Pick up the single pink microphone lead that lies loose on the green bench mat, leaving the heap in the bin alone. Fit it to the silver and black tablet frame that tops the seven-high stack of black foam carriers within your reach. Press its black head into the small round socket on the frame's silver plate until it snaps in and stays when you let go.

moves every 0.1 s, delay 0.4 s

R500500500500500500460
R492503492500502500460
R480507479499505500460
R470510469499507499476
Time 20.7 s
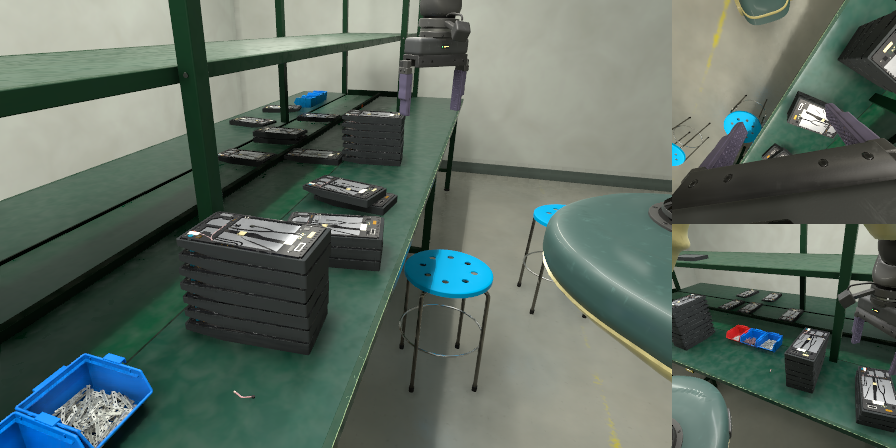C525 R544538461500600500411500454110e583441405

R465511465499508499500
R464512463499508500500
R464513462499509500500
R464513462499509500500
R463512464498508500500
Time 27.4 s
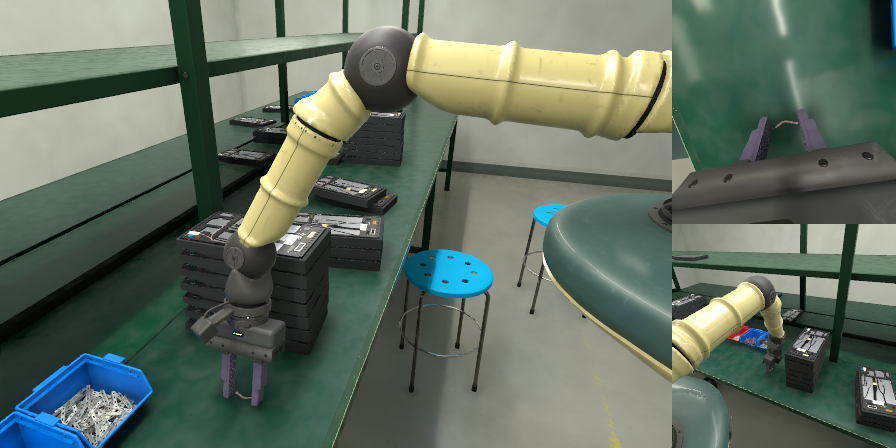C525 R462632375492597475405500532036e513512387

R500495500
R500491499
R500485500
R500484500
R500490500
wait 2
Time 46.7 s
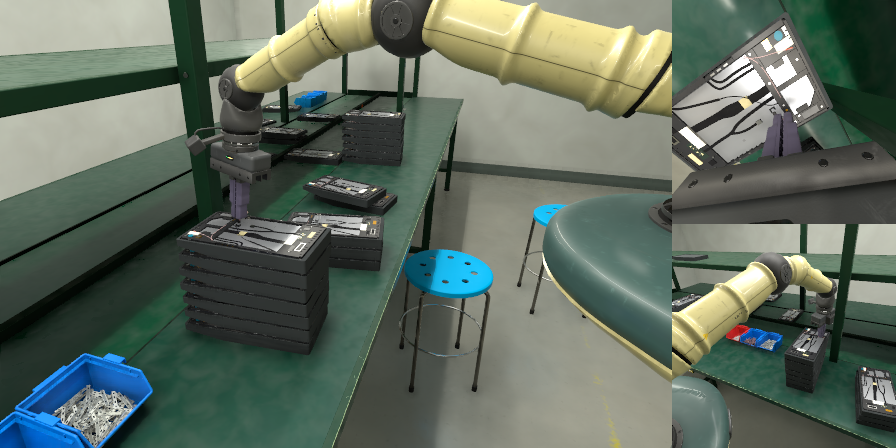C525 R453582438489599498421493560002e522496400

hold
R500501500
R499502500
R500502500
hold
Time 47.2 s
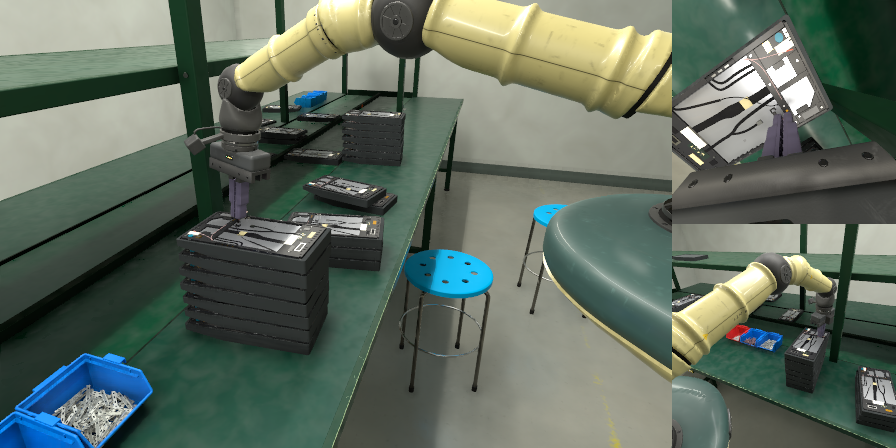C525 R452582438489599498420493560002e522497400

R501501500
R500502500
R500502500
R500501500
hold
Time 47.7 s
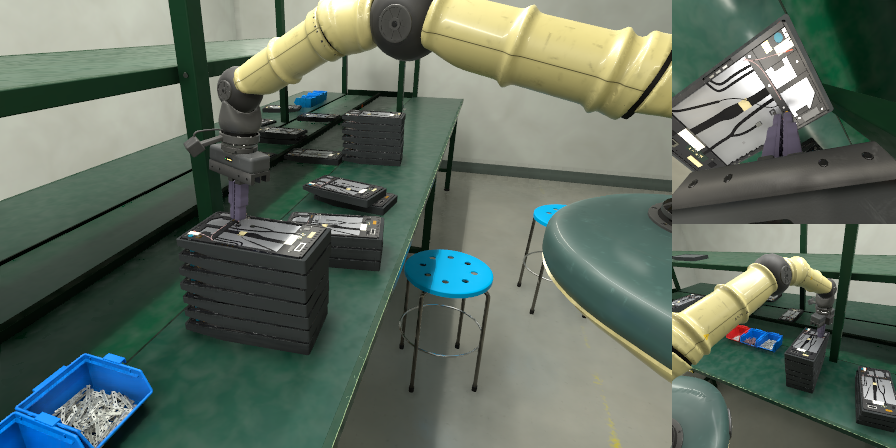C525 R452583438489599498421493560002e521497400

R500501500500500500497
hold
R500500500
hold
hold
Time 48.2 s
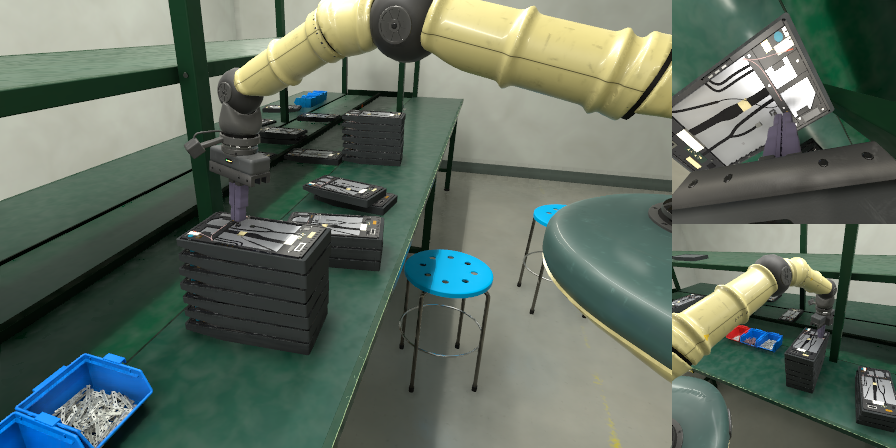C525 R452584438489599498421493560000e521498400

hold
hold
R500498500
R500496500500500500520
R500494500
R500494500
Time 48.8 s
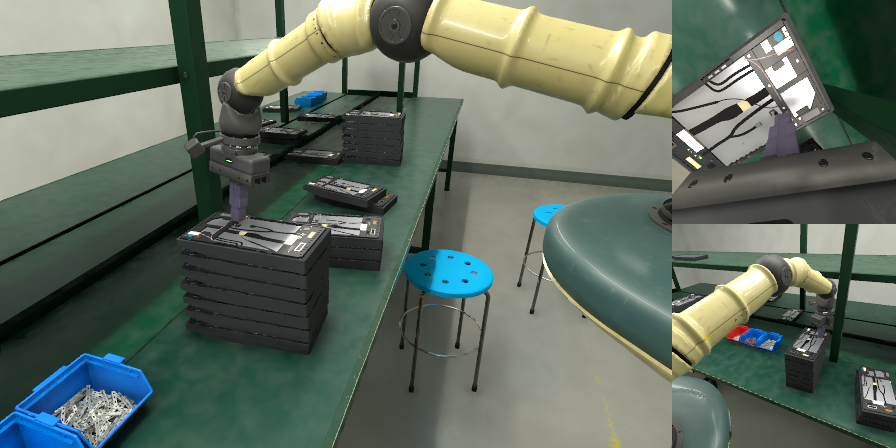C525 R452584438489599497421493560000e521498400

R501495500
R500497500
R500498500
hold
hold
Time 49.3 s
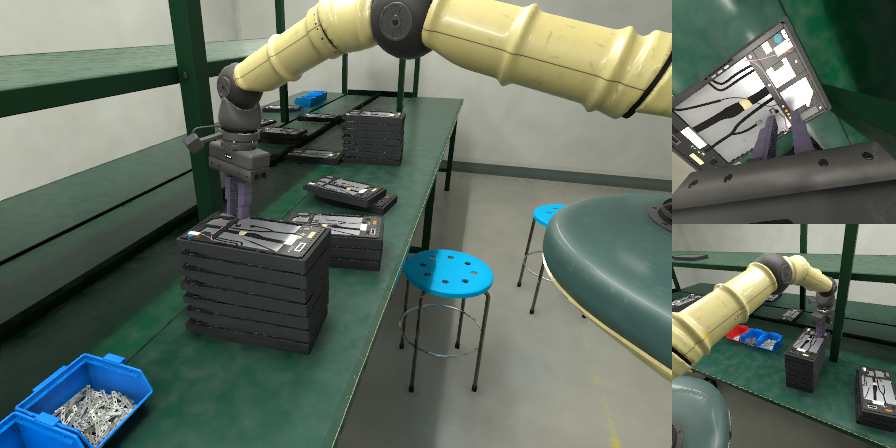C525 R452581438489599497421493560020e522496400

R499499499498507502494
R499499498495514503500
R499499498494516504500
R498499499494516505500
R498499498494516505500
R499499498495516505500
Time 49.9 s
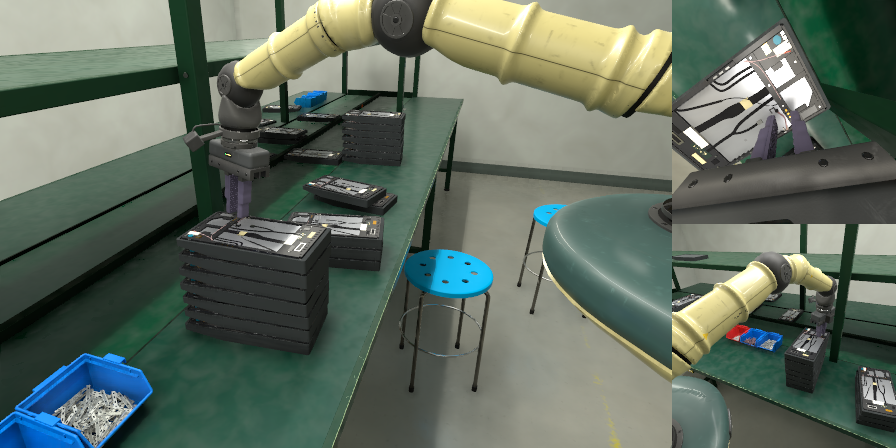C525 R452581437487599496425493566014e522495401

R499499498495517506500
R499499499495517506500
R500499499496516506500
R499499499497516507500
R499499498497516507500
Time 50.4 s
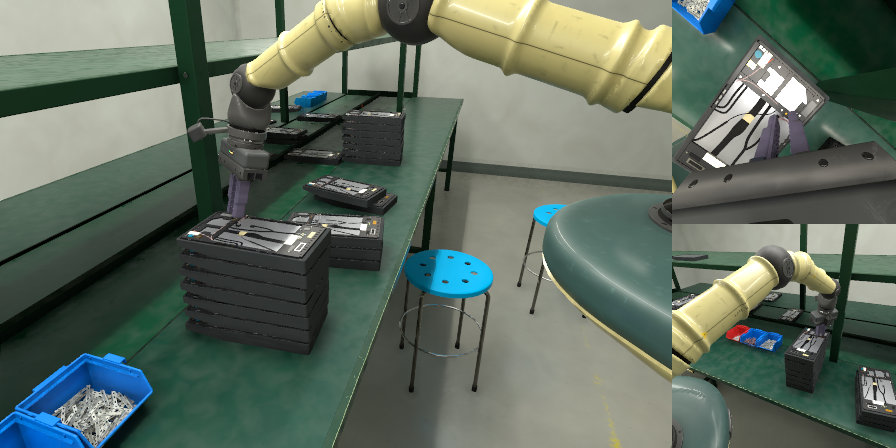C525 R451581437477597491449496586014e525490402

R500499498497516507500
R500500499497516507500
R499500499498517507500
R499500498498516507500
R500500498499516507500
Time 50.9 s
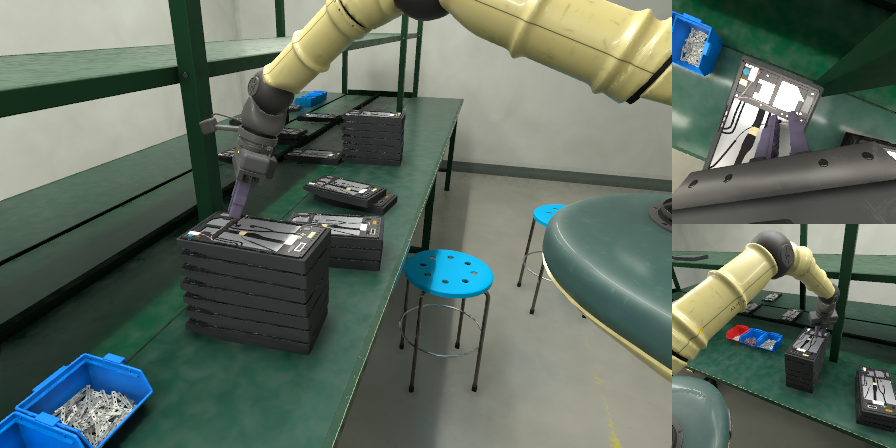C525 R450580436464593493475498597014e527485402

R501500498500516507500
R500499497500516508500
R500500499500516508500
R501501501500516506500
R501500500500510504500
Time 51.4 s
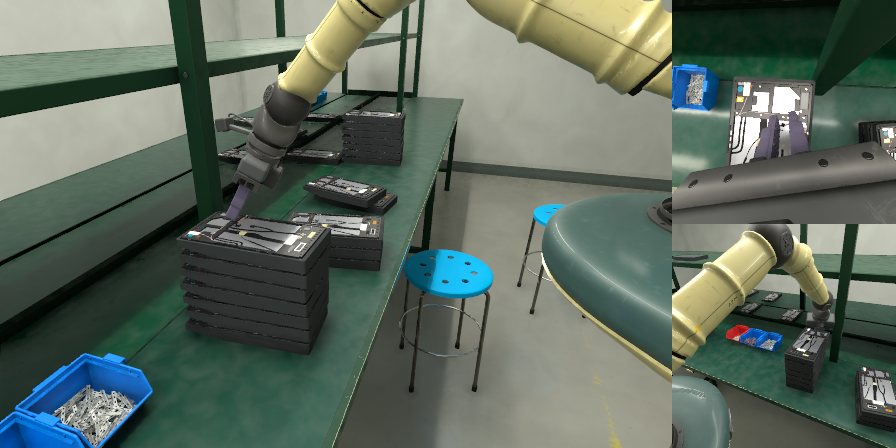C525 R450581435450586504509501600014e531478402

hold
hold
hold
hold
hold
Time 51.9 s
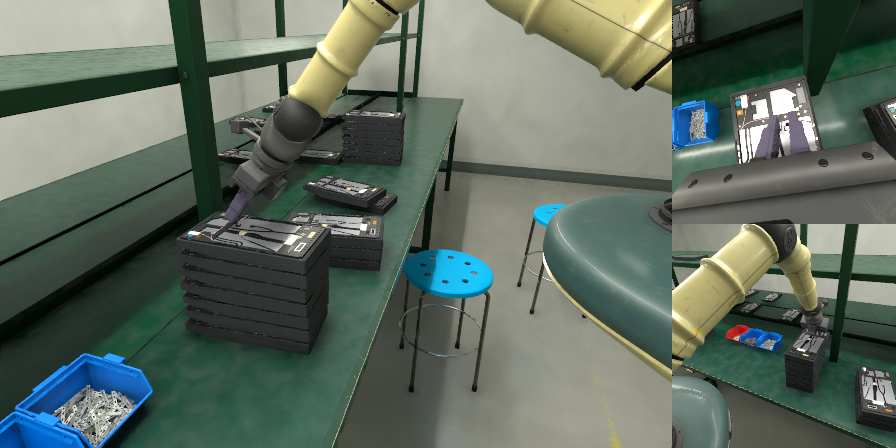C525 R450581434443581517532503595014e534476405

hold
hold
R499499497
hold
hold
hold
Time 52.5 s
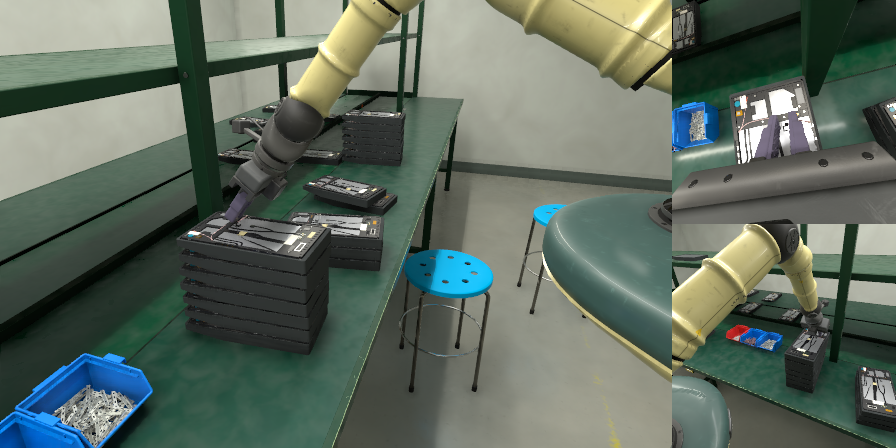C525 R450581435443581517532503595014e534476405

R498502499499500495495
R496503499498500491500e473505460
R493501497498500490500e474510462
R496501499498500490500e478513468
R497500500498500493500e484512476
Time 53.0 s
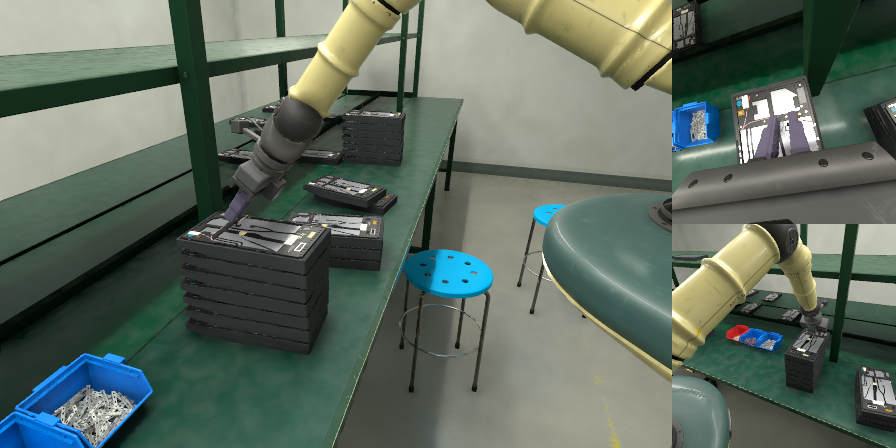C525 R450582435446582516532503595011e531476401

hold
R500499498500500499500
hold
R499500500
hold
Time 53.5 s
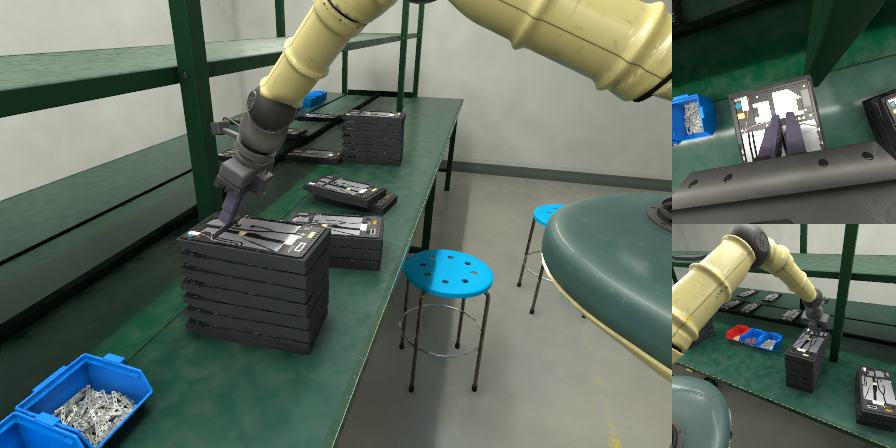C525 R448582434457590513532502595008e522481387

hold
hold
hold
hold
hold
